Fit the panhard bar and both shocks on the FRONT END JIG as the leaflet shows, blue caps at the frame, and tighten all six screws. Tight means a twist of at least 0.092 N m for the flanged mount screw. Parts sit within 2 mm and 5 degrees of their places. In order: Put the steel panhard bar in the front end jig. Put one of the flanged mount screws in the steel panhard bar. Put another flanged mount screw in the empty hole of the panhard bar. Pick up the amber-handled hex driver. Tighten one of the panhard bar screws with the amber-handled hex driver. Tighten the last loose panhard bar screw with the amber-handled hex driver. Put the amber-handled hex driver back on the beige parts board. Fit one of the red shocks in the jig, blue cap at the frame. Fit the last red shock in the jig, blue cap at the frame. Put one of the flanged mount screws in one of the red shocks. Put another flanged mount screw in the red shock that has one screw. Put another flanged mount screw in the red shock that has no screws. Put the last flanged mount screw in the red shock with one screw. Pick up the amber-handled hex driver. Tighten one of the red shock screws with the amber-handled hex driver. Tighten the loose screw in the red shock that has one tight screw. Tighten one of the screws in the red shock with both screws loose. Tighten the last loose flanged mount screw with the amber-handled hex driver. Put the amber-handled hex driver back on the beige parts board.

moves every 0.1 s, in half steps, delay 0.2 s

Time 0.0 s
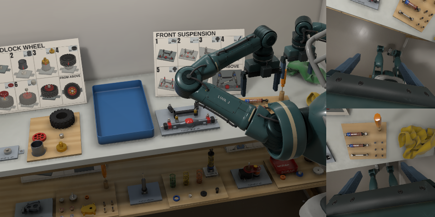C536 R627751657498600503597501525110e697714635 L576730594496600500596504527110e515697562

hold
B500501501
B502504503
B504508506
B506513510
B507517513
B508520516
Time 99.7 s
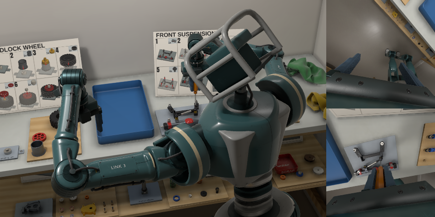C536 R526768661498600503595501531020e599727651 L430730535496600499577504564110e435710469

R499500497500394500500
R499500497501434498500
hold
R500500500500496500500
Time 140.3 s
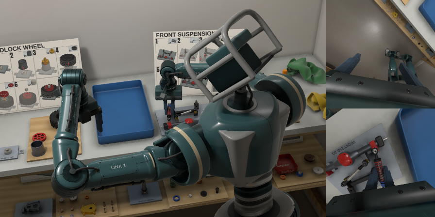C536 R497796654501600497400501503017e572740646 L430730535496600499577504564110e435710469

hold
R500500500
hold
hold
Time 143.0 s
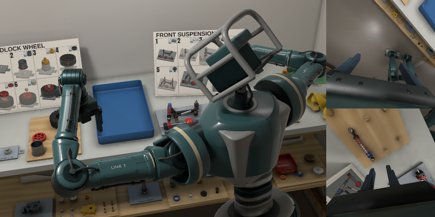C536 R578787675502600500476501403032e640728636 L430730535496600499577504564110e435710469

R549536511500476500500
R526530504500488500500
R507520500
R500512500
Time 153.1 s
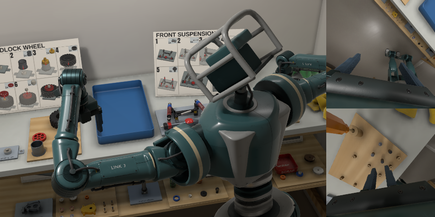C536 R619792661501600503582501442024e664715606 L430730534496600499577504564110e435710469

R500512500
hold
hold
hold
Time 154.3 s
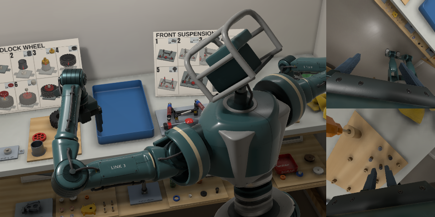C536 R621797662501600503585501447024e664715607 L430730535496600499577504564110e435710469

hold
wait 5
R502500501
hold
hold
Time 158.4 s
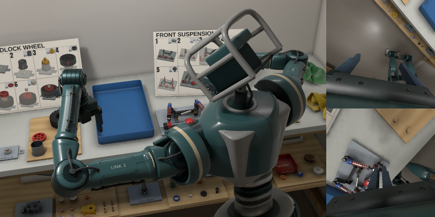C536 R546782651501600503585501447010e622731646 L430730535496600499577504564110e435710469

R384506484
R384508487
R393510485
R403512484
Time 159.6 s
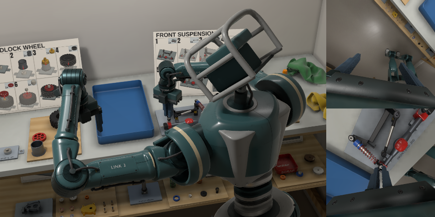C536 R499789643501600503585501448010e572737647 L430730535496600499577504564110e435710469

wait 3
R502504501
R503506499
R503508499
R503506499
R500506500
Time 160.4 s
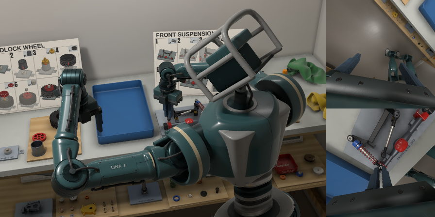C536 R499790643501600503585501448010e572737647 L430730535496600499577504564110e435710469

R498506499
R498508499
R501506498
R501504498
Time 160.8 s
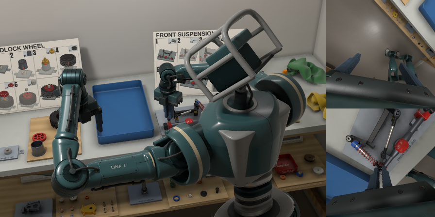C536 R499791643501600503585501448010e572738647 L430730535496600499577504564110e435710469

hold
hold
hold
hold
hold
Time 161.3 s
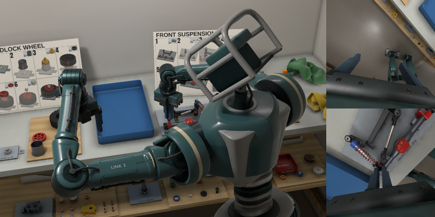C536 R499792643501600503585501448010e572738647 L430730535496600499577504564110e435710469

hold
R499500497500500500515
hold
hold
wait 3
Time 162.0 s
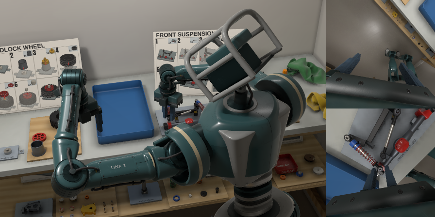C536 R499792643501600503585501448025e572739646 L430730535496600499577504564110e435710469

R501490503
R503478502
R517472503
R535474507500498500500
R564480510500494500500
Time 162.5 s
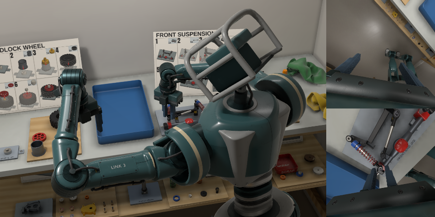C536 R499790643501600503585501448025e572737647 L430730535496600499577504564110e435710469

R586484512500492500500
R603488515500492500500
R612490516498492499500
R616494516498492499500
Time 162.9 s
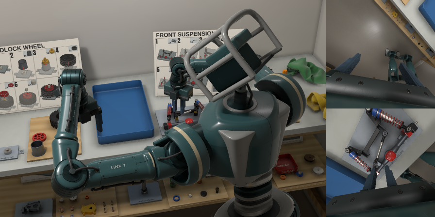C536 R512785645500600503587501451025e585735650 L430730535496600499577504564110e435710469

R618496517498492499500
R619496515498492499500
R617498514500490500500
R617502514501490498500
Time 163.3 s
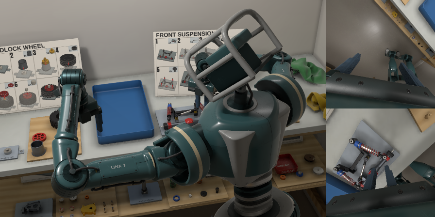C536 R537783649500600503590502456025e611733649 L430730535496600499577504564110e435710469

R616502516499492497500
R614504517498492499500
R614504520500492500500
R615504518500492500500
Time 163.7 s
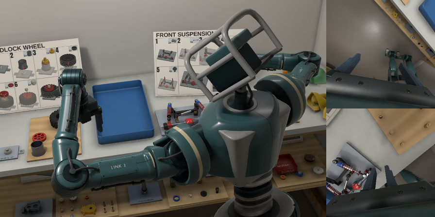C536 R560783652500600503592502462025e635729639 L430730535496600499577504564110e435710469

R616506513498492499500
R616508516499490497500
R615510518501490498500e552474424
R614512520500492500500
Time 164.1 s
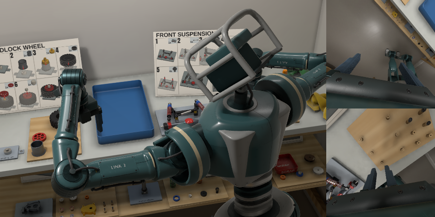C536 R588784656499600503595502468025e654721623 L430730535496600499577504564110e435710469

R613514519500492500500
R607520515501492498500
R594526514501492498500
R574530512
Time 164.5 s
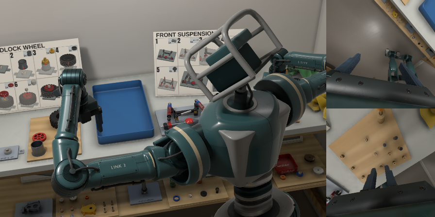C536 R613787660499600503597502475025e664715607 L430730535496600499577504564110e435710469

R550530509500496500500
R526526504
R509520501
R502510501
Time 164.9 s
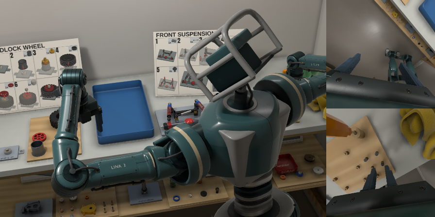C536 R628792663499600503598501479025e666713601 L430730535496600499577504564110e435710469

hold
hold
hold
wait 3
R497508501
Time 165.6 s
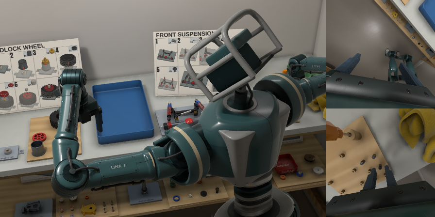C536 R631796663499600503598501480025e666713602 L430730535496600499577504564110e435710469

R496516500
R497518501
R499514502
R502508501
hold
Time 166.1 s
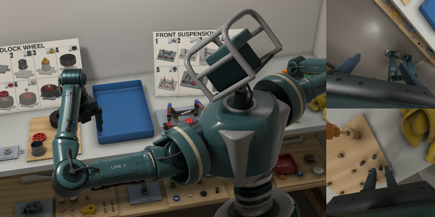C536 R630798663499600503598501480025e665713603 L430730535496600499577504564110e435710469

hold
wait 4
R500500500500500500476
hold
hold
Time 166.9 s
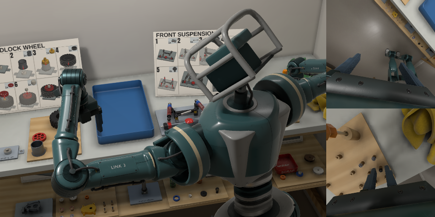C536 R630799664499600503598501480025e665713603 L430730535496600499577504564110e435710469

hold
hold
hold
hold
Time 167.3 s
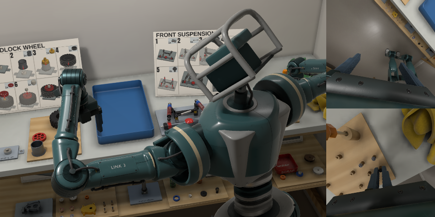C536 R630799664499600503598501480009e665713603 L430730535496600499577504564110e435710469

hold
R499490502e503506495
R497476501
R484464500
R467456501
R438458502
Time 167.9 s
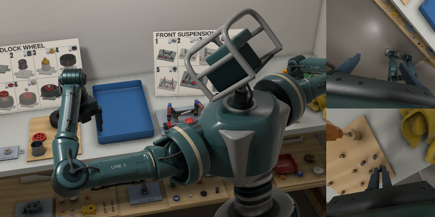C536 R630796664499600503598501480009e666714602 L430730535496600499577504564110e435709469

R414464504
R396472505
R387480505
R385484505
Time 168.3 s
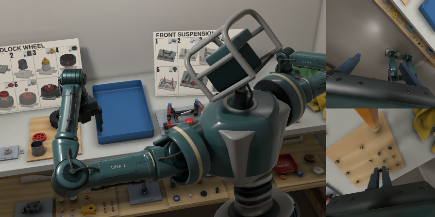C536 R615787664499600503598501479009e664715607 L430730535496600499577504564110e435710469

R386484507
R387488509
R386492511
R385494513
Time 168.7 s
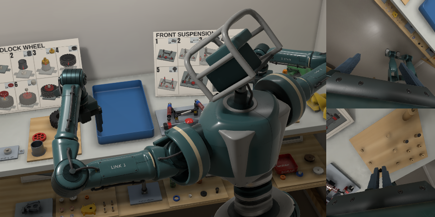C536 R593784665500600503598501480009e654721623 L430730535496600499577504564110e435710469

R386494511
R385494508e407518558
R386496507e402514551
R386498507e397512543
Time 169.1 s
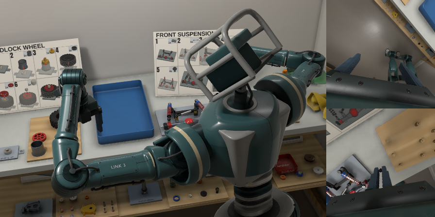C536 R564782668500600503598501479009e636729639 L430730535496600499577504564110e435709469

R387500505
R385502505
R385506508
R387506509
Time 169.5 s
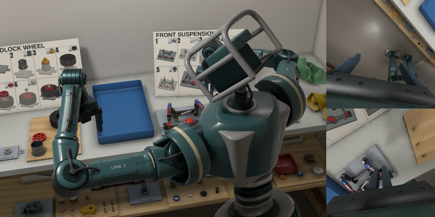C536 R539782669500600503598501480009e613731648 L430730535496600499577504564110e435710470

R391508507
R396510505
R408512505
R429516506
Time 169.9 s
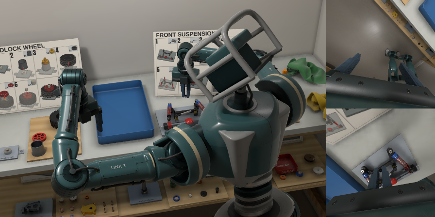C536 R514783670500600503598501479009e588733651 L430730535496600499577504564110e435710470

R450522505
R475522503
R492518502
R501510503
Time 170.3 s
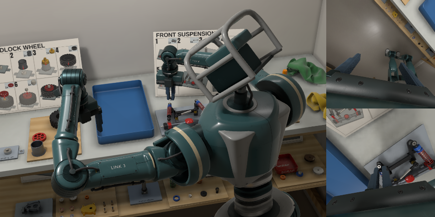C536 R501786671500600503598501479009e571733647 L430730535496600499577504564110e435710470

R502504501
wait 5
R500502500
R497506501
R497508501
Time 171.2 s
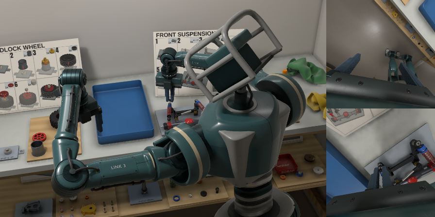C536 R500789671499600503598501480009e570734647 L430730535496600499577504564110e435710470

R499506502
R500506500
R500506500
R500508500
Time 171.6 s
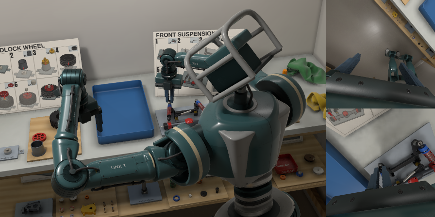C536 R500790671499600503598501480009e570735647 L430730535496600499577504564110e435710470

R498510499
hold
hold
hold
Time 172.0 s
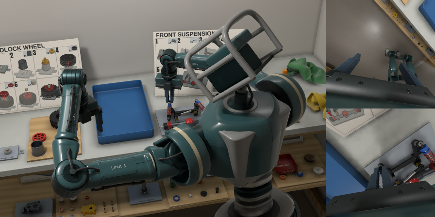C536 R500790671499600503598501480009e570735646 L430730534496600499577504564110e435710470

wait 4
R500504500
R498498499
R499498497
hold
R500502500
R500506500
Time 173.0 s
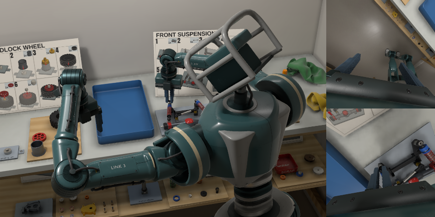C536 R499790671499600503598501480009e570735646 L430730535496600499577504564110e435710470

R498508499
R498508499
hold
hold
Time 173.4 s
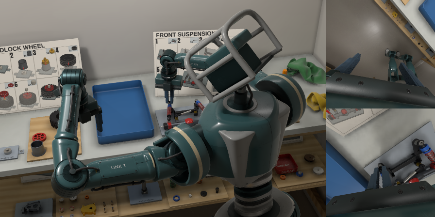C536 R499791671499600503598501480009e570735646 L430730535496600499577504564110e435710470

hold
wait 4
R498500499500500500515
hold
hold
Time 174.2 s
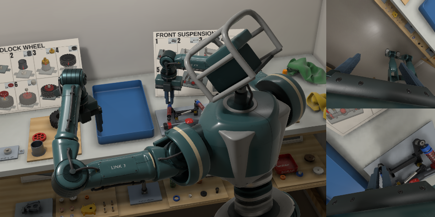C536 R499792671499600503598501480009e570736646 L430730535496600499577504564110e435710470

hold
R502500501
hold
hold
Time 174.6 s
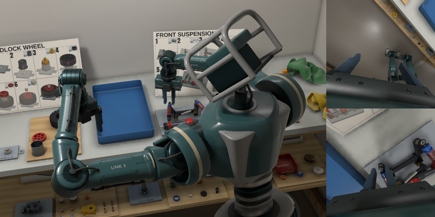C536 R499792671499600503598501480024e569736646 L430730535496600499577504564110e435710469

hold
R500490500
R503478499
R515472498
R534474495500498500500
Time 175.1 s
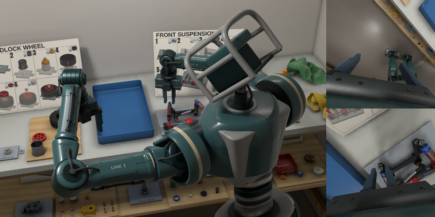C536 R499791671500600503598501480024e570735646 L430730535496600499577504564110e435710470

R562478490
R586484484
R605488484498498499500
R614490485
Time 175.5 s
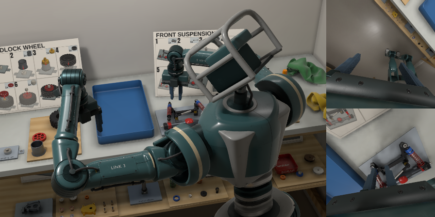C536 R509785669499600504598502481024e578733649 L430730535496600499577504564110e435710470

R616494486498498499500
R619498488
R620500490498498499500
R619502492498496499500
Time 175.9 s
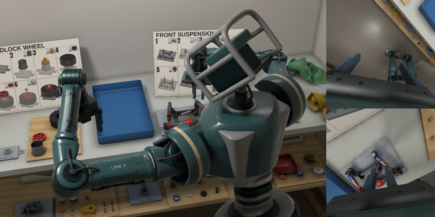C536 R534783666499600504598501482024e603733650 L430730535496600499577504564110e435710470

R617502496
R618504498
R617504503500498500500
R620504507
